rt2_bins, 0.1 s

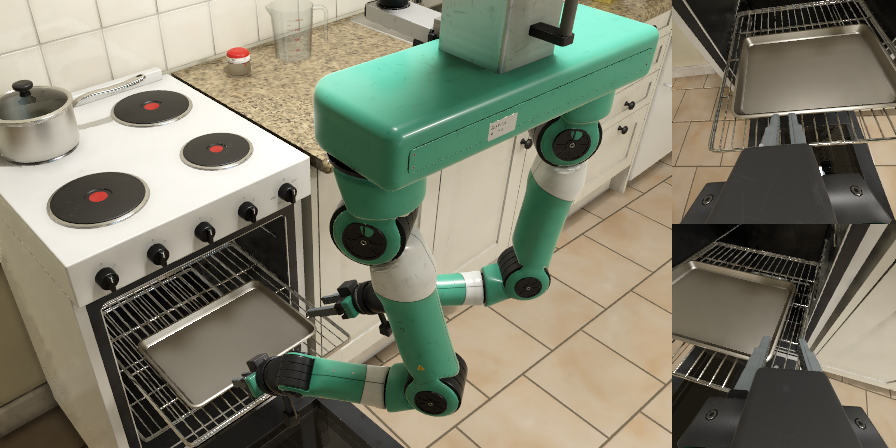R 342 45 626, 78 22 -59, 27 -96 0, 40. L 278 286 616, 73 7 -68, 8 -100 -1, 12. Base. Camera -531 674 1643, 64 -49 -59, -61 -79 0

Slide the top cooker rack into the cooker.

0 128 128 128 128 128 128 129 117 119 125 128 129 127 255 128 128 128
